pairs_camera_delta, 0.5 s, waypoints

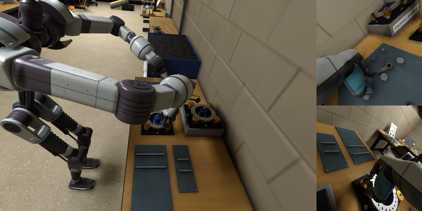R 58 109 927, -9 75 66, -78 36 -51, 0, tips 24 43 134, 28 70 136, 9 56 79. L 76 -106 1247, -9 74 66, -97 -21 11, 10, tips 24 -37 133, 26 -80 135, 8 -54 93. Base. Camera 1554, 8 -74 -66

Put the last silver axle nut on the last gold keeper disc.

R: position x=+0 y=+0 z=+0 grip=+1 thumb thumb_x=+2 thumb_y=+9 thumb_z=-4 index index_x=+2 index_y=-9 index_z=-5 middle middle_x=+0 middle_y=+0 middle_z=+0 | L: position x=+0 y=+3 z=+3 rotation rx=+0.0 ry=+0.1 rz=-0.1 grip=-4 thumb thumb_x=-1 thumb_y=-4 thumb_z=+0 index index_x=+0 index_y=+5 index_z=+0 middle middle_x=+1 middle_y=+0 middle_z=+0 | base forward=+0 left=+0 turn_left=+0.0
